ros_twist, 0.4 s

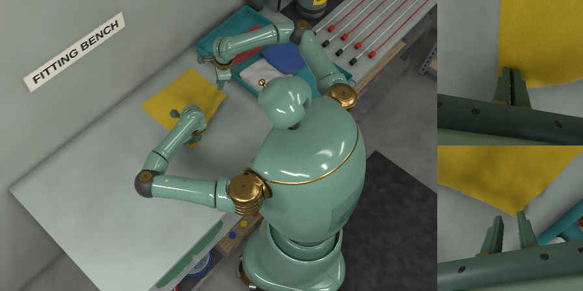R 599 -111 858, 5 8 -100, 80 -60 -1, 22. L 536 123 774, 15 -2 -99, -12 -99 0, 4. Base. Camera -157 711 2330, 33 -36 -87, -73 -69 1

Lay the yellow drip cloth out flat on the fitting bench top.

right_twist: {linear: {x: 0.040, y: -0.012, z: -0.122}, angular: {x: 0.00, y: 0.01, z: 0.22}}
right_gripper: {position: 0.010}
left_twist: {linear: {x: 0.000, y: 0.000, z: 0.000}, angular: {x: 0.00, y: 0.00, z: 0.00}}
left_gripper: {position: 0.007}
cmd_vel: {linear: {x: 0.000, y: 0.000}, angular: {z: 0.000}}
